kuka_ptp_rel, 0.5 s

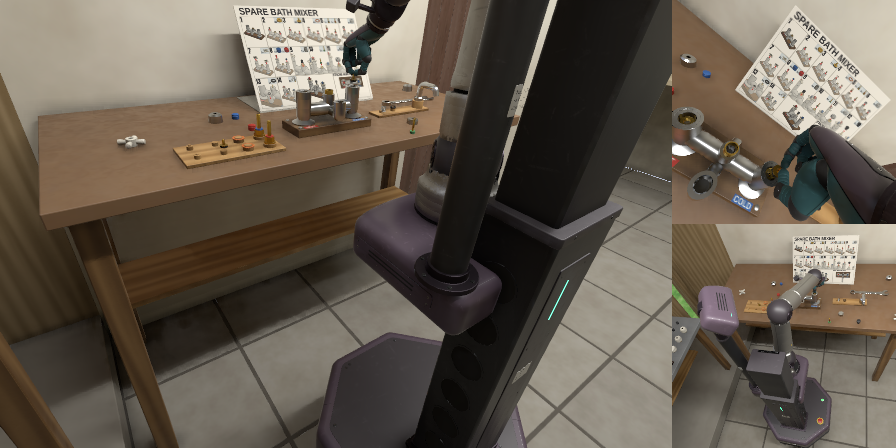R joints 45 6 28 101 13 38 -26, 524 -103 964, 0 1 -100, 100 1 0, 0, tips 17 37 106, 19 53 108, 6 44 65, -10 42 57, -22 41 52. Torso joints 511. Base. Camera -298 524 1151, 69 -50 -53, -56 -83 5

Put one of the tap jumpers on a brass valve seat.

PTP_REL {A1 -0.19, A2 0.57, A3 0.01, A4 1.04, A5 -0.05, A6 -1.57, A7 -0.19}
